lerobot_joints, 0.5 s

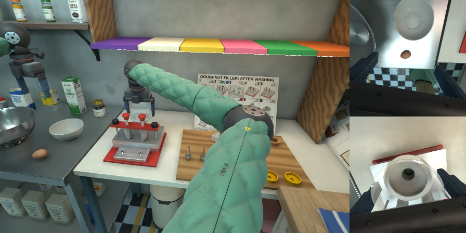R joints 90 14 -85 80 84 -91 55, 875 107 142, 11 2 -99, 19 -98 0, 110. L joints 96 71 -77 111 -82 107 -139, 674 458 270, 0 0 -100, 0 -100 0, 110. Torso joints 615. Base. Camera 202 -290 551, 83 28 -49, 32 -95 1
{"right_j1.pos": 90.3, "right_j2.pos": 14.4, "right_j3.pos": -84.6, "right_j4.pos": 80.3, "right_j5.pos": 83.6, "right_j6.pos": -91.3, "right_j7.pos": 54.5, "right_grip.pos": 100, "left_j1.pos": 96.0, "left_j2.pos": 70.7, "left_j3.pos": -76.6, "left_j4.pos": 110.8, "left_j5.pos": -81.6, "left_j6.pos": 106.9, "left_j7.pos": -138.5, "left_grip.pos": 100, "t1.pos": 614.9, "forward.pos": 0.0, "left.pos": 0.0, "turn_left.pos": 0.0}

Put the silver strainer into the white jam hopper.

{"right_j1.pos": 95.0, "right_j2.pos": 16.3, "right_j3.pos": -83.4, "right_j4.pos": 83.9, "right_j5.pos": 81.1, "right_j6.pos": -89.8, "right_j7.pos": 56.1, "right_grip.pos": 95, "left_j1.pos": 96.1, "left_j2.pos": 70.6, "left_j3.pos": -76.5, "left_j4.pos": 110.5, "left_j5.pos": -81.5, "left_j6.pos": 107.1, "left_j7.pos": -138.6, "left_grip.pos": 100, "t1.pos": 611.5, "forward.pos": 0.0, "left.pos": 0.0, "turn_left.pos": 0.0}
